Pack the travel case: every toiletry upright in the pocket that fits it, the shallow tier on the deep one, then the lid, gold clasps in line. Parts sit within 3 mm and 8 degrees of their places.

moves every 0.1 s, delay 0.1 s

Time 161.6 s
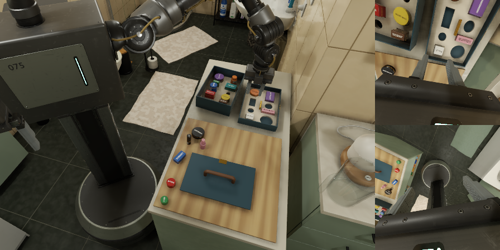C551 R407605313500600500409500459110e349536295 L573680444500600500596500473041e534567469

L505500472500504500500 B500500523
L504500471500505500500 B500500523
L505500471500505500500 B500500523
L505500472500505500500 B500500522
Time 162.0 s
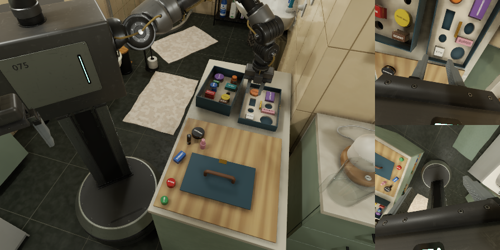C551 R414605314500600500412499452110e357536293 L572680445500600500597500474041e534571475

R499499500 L505500472500504500500 B501500520
R498499500 L505499473500504500500 B501500519
R498500499 L504499474500504500500 B500500518
R497500499 L503500476500504500500 B500500516
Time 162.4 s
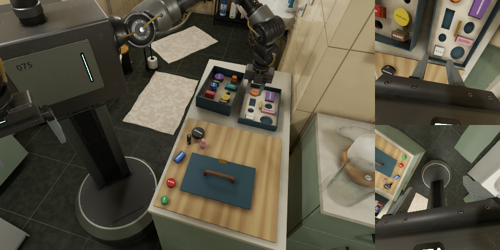C551 R421605316500600500416500446110e364536290 L573680445500600500597500474041e534576479

R496500499500501500500 L503500479500504500500 B500500512
R496500499 L504500480500503500500 B500500510
R496500499500501500500 L503500483500502500500 B500500508
R496500499500501500500 L502500486500502500500 B500500506
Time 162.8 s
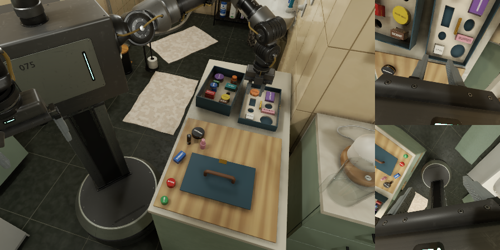C551 R423605317500600500417500444110e368536289 L573680443500600500596500473041e535582482

R496500498500502500500 L501500489500502500500
R496500499 L501500491
R496500499500501500500 L501499493500501500500
R497500499 L501499495
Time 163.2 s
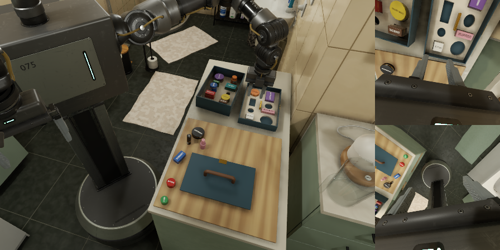C551 R423605317500600500417500444110e368537288 L573680440500600500596500471041e536586482

hold
hold
hold
hold
L498502496499500501500
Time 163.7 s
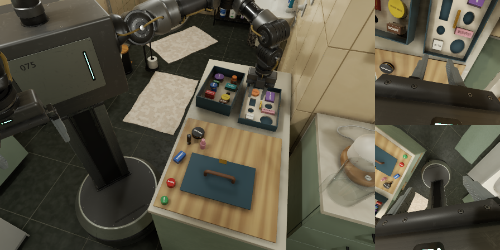C551 R422605316500600500417500445110e367537288 L574680438500600500596500471041e537588481

L494506487497501503500
L488511476493503505500
L482516463490504507500
L477518451487505509500
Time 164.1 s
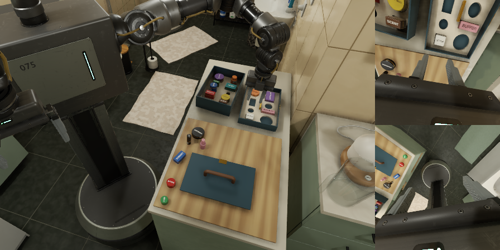C551 R422605316500600500417500445110e367537288 L572682435497600497595502470041e538590480

L470518438485507511500
L463516427483510512500e511536479
L456511419482512513500e512535471
L449504413482515513500e513533462
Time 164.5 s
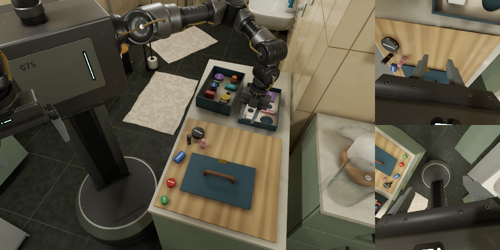C551 R422605316500600500417499445110e367537288 L559690409480595476590509458041e541604474

L438500412485517513500e514532452
L431495416488519510500e513526445
L425492424492522507500e511520438
L422491437495523502500e509511433
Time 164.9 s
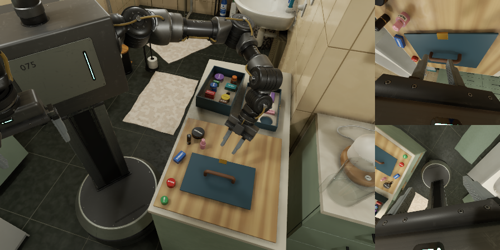C551 R422605316500600499417499445110e367537288 L535691373457583464576512436041e547617455

L420491450498524498500e506501428
L425490464501524493500e503491426
L433490476502524489500e499482426
L445492487502524486500e494474429
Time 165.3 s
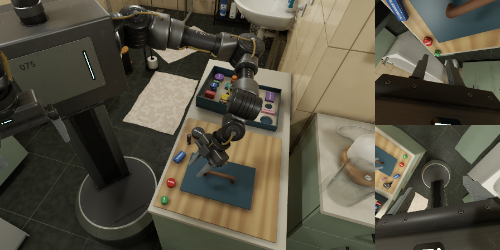C551 R422605316500600500417499445110e367537288 L506687352448582476553509416041e550618425

L457492496501522484500e489466434
L469493502501520482500e486462442
Re499502500 L481494506500518482500e483461448
L491494507500516482500e481460455
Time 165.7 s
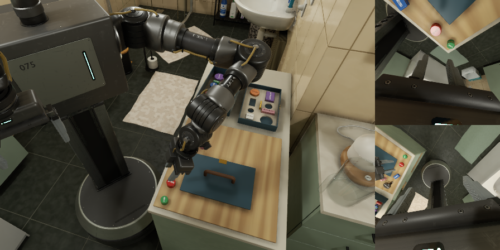C551 R422605316500600500417499445110e367537288 L485684347461592493524503403041e546605397

L498493508500514483500e479460461
L503494508500512484500e480465468
L506494507500509487500e481470475
L507494505500507489500e485476482
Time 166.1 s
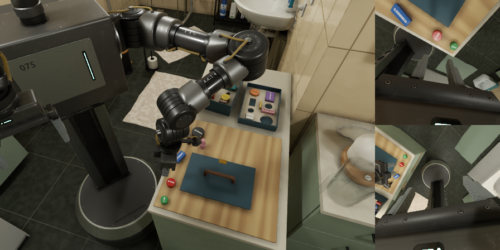C551 R422605316500600500417500445110e367537288 L482681351488599500501500400041e538589381

L507495504500505492500e488482488
L504498503500503495500e493490493
L502499501e497495497
hold
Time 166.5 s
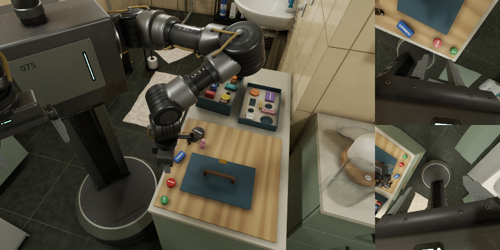C551 R422605316500600500417500445110e367537288 L485679352500600500493500400041e533582375

hold
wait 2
L499501500500500500508
L500503499
L500507500
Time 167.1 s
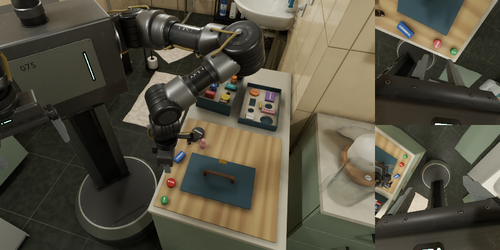C551 R422605316500600500417500445110e367537288 L485680352500600500493500400041e533581375

L500511500
L500517500
L500521500
L500526501
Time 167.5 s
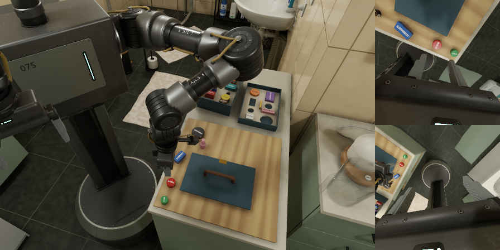C551 R422605316500600500417500445110e367537288 L485684352500600500493500400049e533586374

L500528501
L500529500
L501528499
L500527500500499500500e498522498
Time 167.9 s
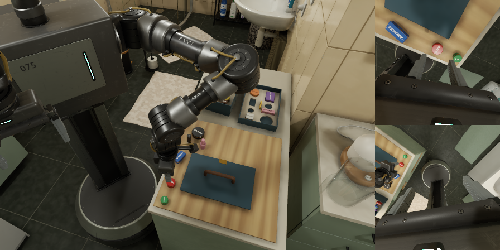C551 R422605316500600500417500445110e367537288 L485696352500600500493500400049e533596373

L500527501e497520498
L500526501
L501524500
L501519500
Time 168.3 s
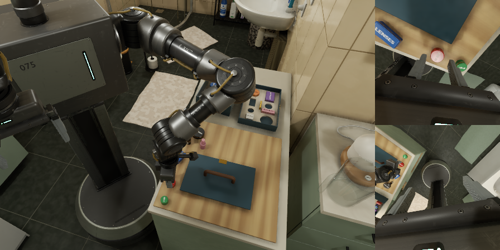C551 R422605316500600500417500445110e367537288 L485707352500600500494500400049e532605372

L500512499
L499507500
L499504501
hold
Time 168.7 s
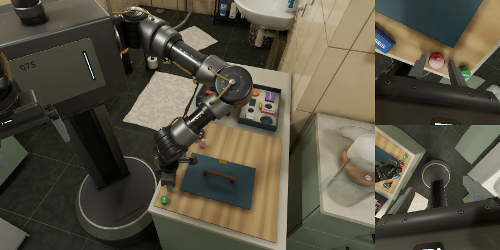C551 R422605316500600500417499445110e367537288 L485713352500600500494500400049e532610372

hold
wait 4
L500500501
hold
hold
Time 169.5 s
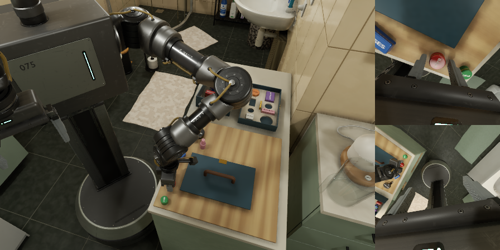C551 R422605316500600500417500445110e367537288 L485714352500600500494500400049e532610373

hold
L500500500500500500460
L500500500500500500460
L500500500500500500460
L500500500500500500466
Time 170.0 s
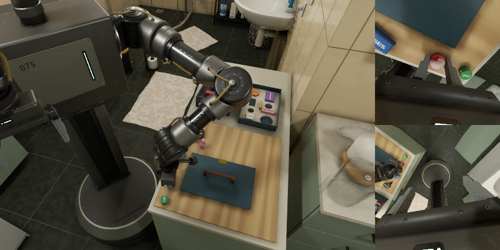C551 R422605316500600500417500445110e367537288 L485714352500600500494500400034e532610373

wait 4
L500498500
L500495500
L499489500
L499484501
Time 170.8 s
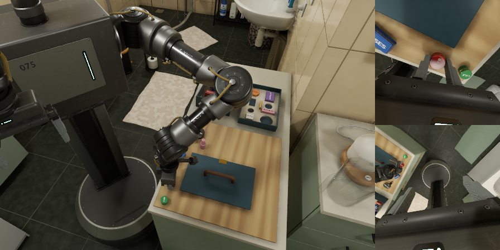C551 R422605316500600500417500445110e367537288 L485713352500600500494500400034e532610373

L499479500
L499476499
L502475500
L506475501500499500500e504475504
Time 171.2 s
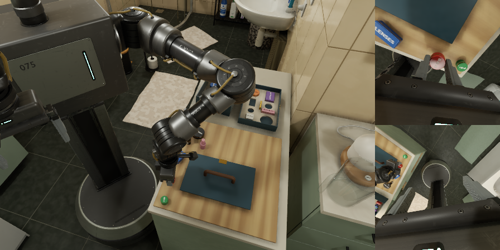C551 R422605316500600500417500445110e367537288 L485705352500600500494500400034e533603373

L514477500500497500500e508478511
L523481498501496500500e512483518
L534488497501495500500e518487526
L542493497500494500500e518490530
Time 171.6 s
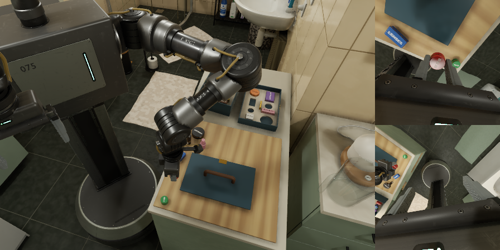C551 R422605316500600500417500445110e367537288 L490695352500600500497500400034e536595377

L547499500499494500500e518494533
L550501504500493500500
L551498506500493500500
L550499510500494500500
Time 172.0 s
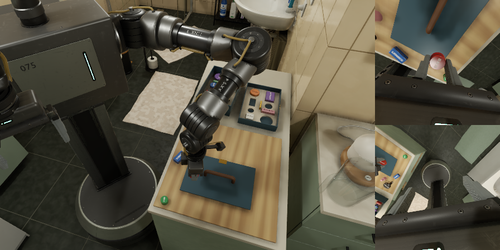C551 R422605316500600500417500445110e367537288 L509694352500600500506500400034e543592391

L550498513500494499500
L549498516500494499500
L549500520500493499500
L548501523499493500500
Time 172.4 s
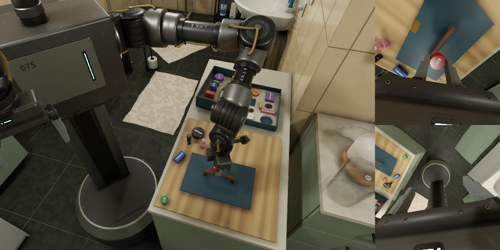C551 R422605316500600500417500445110e367537288 L530693357500600501515501401034e549592406

L546501527500493500500e507506537
L543500529500494499500
L541500530500494499500
L541500531500494500500
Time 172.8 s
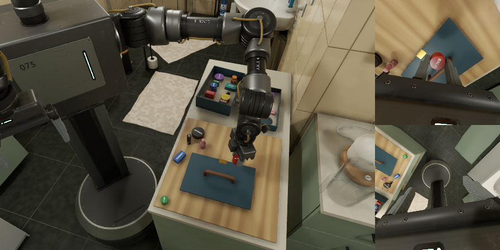C551 R422605316500600500417500445110e367537288 L547693367500600500524500403034e552593421

L540500534500493500500
L539501537500493500500
L537501538500494499500
L535500538500494499500
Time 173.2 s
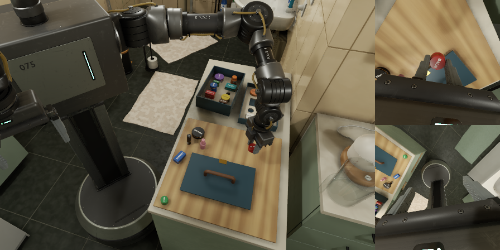C551 R422605316500600500417500445110e367537287 L564694380500600500533500405034e552595434

L534500540500493499500
L533501544500493500500
L529502546500494500500
L525502546501494500500
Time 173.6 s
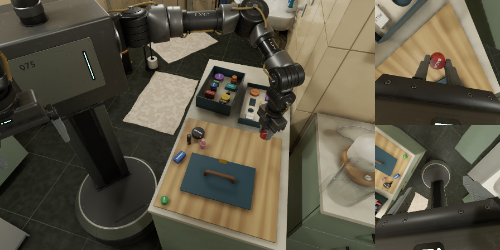C551 R422605316500600500417500445110e367537287 L580694399500600500542500409034e551596445

L523501546501493500500
L522500547500493500500
L521500548500494499500
L518500549500494499500
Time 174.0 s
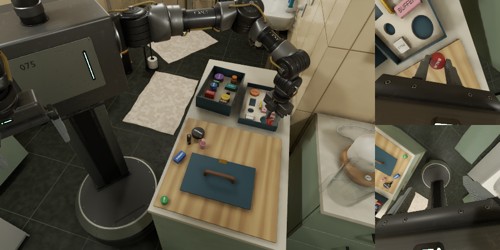C551 R422605316500600500417500445110e367537288 L589695416499600500550500413034e549598455

L516498548500494500500
L514496548500493500500
L512498548501493500500
L510501545501494499500
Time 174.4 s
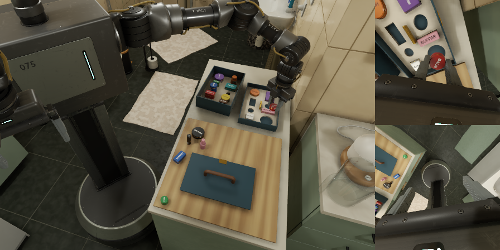C551 R422605316500600500417500445110e367537288 L597694437499600499557500418034e547599463

L508506538501495499500
L505511529500495500500
L502517519
L501521510500498500500
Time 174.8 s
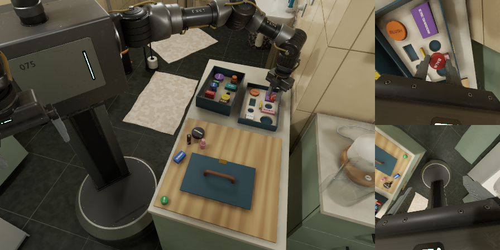C551 R422605316500600500417500445110e367537288 L601696455500600500565500424034e545601466

L500522503
L500521499
L500518499
L500514499
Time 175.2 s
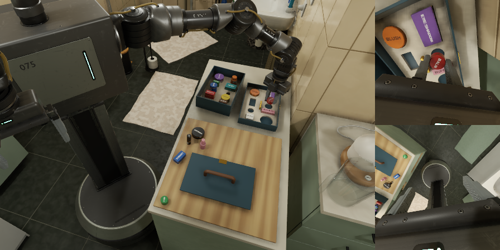C551 R422605316500600500417500445110e367537288 L601705458499600500566500425034e546604463

L499509500
L499505500
hold
hold
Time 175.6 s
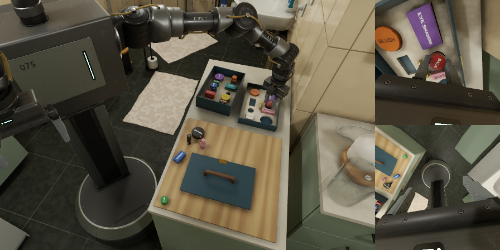C551 R422605316500600500417500445110e367537288 L601710458500600500566500425034e547606461

hold
L500499499
L500499498
L499499498
L499500498
